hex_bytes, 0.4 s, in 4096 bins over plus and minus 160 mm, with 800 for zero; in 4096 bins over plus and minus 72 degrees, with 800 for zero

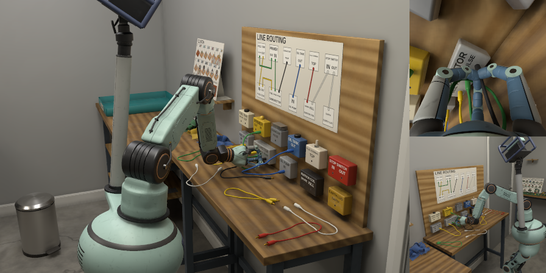R 235 666 1805, 91 24 32, -23 97 -8, 0, tips 0 -2 130, 7 3 131, -7 4 130. Base. Camera 714, -1 29 96, 100 2 0

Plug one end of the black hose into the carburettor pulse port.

7FF7FE7FE800800800F4E8007AB82B85482E8557A582A84F7FC800801
